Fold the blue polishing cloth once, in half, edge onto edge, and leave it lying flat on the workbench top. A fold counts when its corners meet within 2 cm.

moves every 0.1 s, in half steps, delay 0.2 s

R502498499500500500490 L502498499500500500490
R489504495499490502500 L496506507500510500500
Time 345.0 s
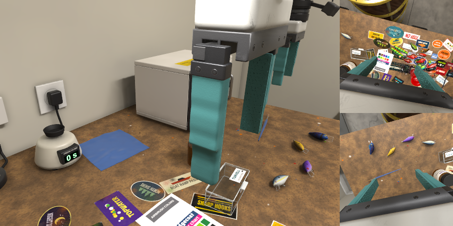C523 R581544417500600500442500418110e649453366 L520534308500600500442500419110e596449266

R467510491501476504500 L484518521498526499500
R444518487501468504500 L472528536498536501500
R428522482499466504500 L465536546498538501500
R419522478498466506500 L461540554498538499500
R417520477500466506500 L460540555498538499500
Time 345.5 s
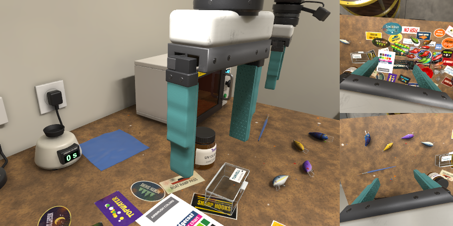C523 R570548415498600499461499408100e643456369 L514540315500600498424499435100e588452272

R419518478500466506500 L460538555498538501500
R419518478500466506500 L460536555498538501500
R417516477500466506500 L458536555498536501500
R417514477498466506500 L458536555498536501500
R418514480498468508500 L459536557498538501500
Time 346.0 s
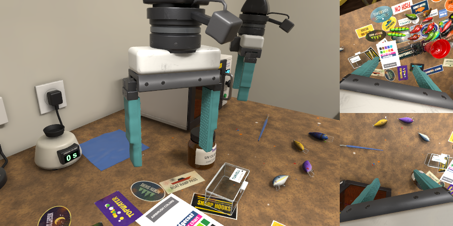C523 R548553409494600498491497400100e631462373 L503550329500600495407498464100e575458281

R417514477500468508500 L458536557498538501500
R417514477500466506500 L458534557498538501500
R417516477500466506500 L458534555498538501500
R418520480500466506500 L458536555498538501500
R419522478500466506500 L458538555498538501500
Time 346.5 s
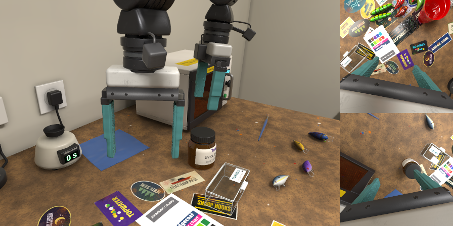C523 R522558403490599494526496404100e612476378 L490562347498600493400498504100e558474296

R423530479500466506500 L461540554498536501500
R427538480500466506500 L461540554498536501500
R435550480500466508500 L461544552498538501500
R446562483498468508500 L463548552498538499500
R461572489498472506500 L467552547498538501500
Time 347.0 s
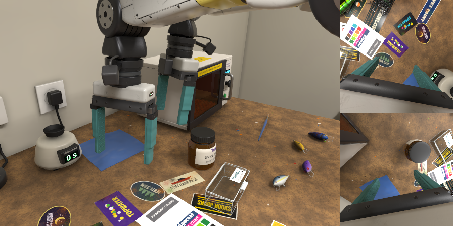C523 R502566398488599490554498416100e597492378 L479572361495600491407498536100e549489307

R475580493501480504500 L470558542498538501500
R489572495501488502500 L479554532498536501500
R497554497 L489546518499532502500
R502532499 L496526505499522502500
L501508498
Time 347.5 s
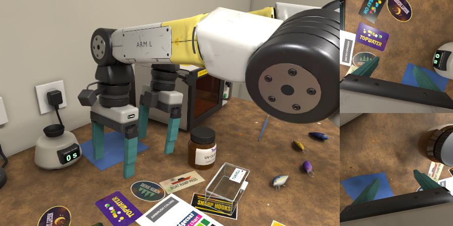C523 R493588396487598486570499429100e587510379 L470588373492599491427500569100e543515321

R504500499
hold
hold
L504500499500502500500
hold
R505498497
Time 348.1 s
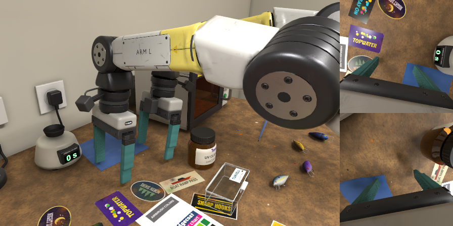C523 R493589396487598487570500428100e587511379 L469590373491599491430500572100e542516321

R507498498
hold
hold
hold
R501498496500500500510 L503498497500500500510
R497500495 L501500496
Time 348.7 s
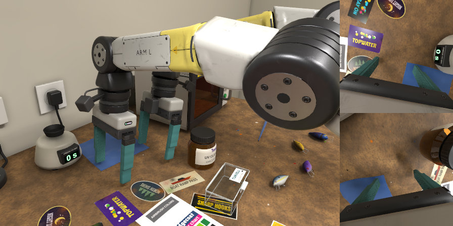C523 R494589396487598487570500428100e587510380 L469590373492599491431500572100e542516321

R495502495499502502500 L501502496
R495504495 L502504494
R497504497 L504506495
R501508498 L503508497
R504510499 L502508499
